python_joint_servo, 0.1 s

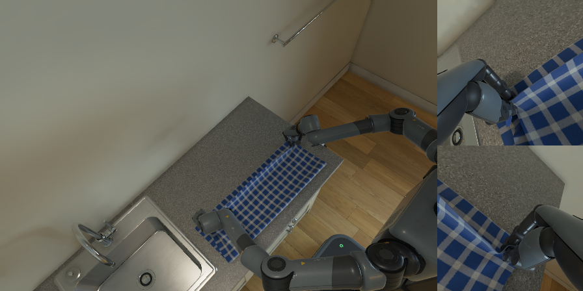R joints 48 44 -62 90 43 -67 57, 631 -141 944, -22 0 -98, 98 1 -22, 0, tips 14 40 123, 24 49 125, 6 51 126, -13 48 121. L joints 70 68 -100 73 92 -33 23, 651 427 941, -21 -1 -98, -98 1 21, 0, tips 15 -42 123, 24 -50 125, 6 -50 126, -13 -47 121. Torso joints 781. Camera 250 567 2276, 42 -30 -86, -71 -70 -11
right.servo_j([0.838, 0.762, -1.078, 1.568, 0.750, -1.169, 0.994])
right.gripper.move(0.000)
right.move_thumb(0.014, 0.040, 0.123)
right.move_index(0.024, 0.049, 0.125)
right.move_middle(0.006, 0.051, 0.126)
right.move_ring(-0.013, 0.048, 0.121)
left.servo_j([1.226, 1.183, -1.745, 1.276, 1.613, -0.568, 0.405])
left.gripper.move(0.000)
left.move_thumb(0.015, -0.042, 0.123)
left.move_index(0.024, -0.050, 0.125)
left.move_middle(0.006, -0.050, 0.126)
left.move_ring(-0.013, -0.047, 0.121)
torso.move(0.781)

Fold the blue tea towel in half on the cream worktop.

right.servo_j([0.845, 0.733, -1.087, 1.509, 0.744, -1.139, 0.980])
right.move_thumb(0.022, 0.074, 0.107)
right.move_index(0.022, 0.028, 0.114)
right.move_middle(0.006, 0.038, 0.119)
right.move_ring(-0.012, 0.048, 0.121)
left.servo_j([1.208, 1.137, -1.733, 1.211, 1.628, -0.563, 0.380])
left.move_thumb(0.021, -0.073, 0.106)
left.move_index(0.022, -0.029, 0.114)
left.move_middle(0.006, -0.037, 0.118)
left.move_ring(-0.013, -0.048, 0.121)
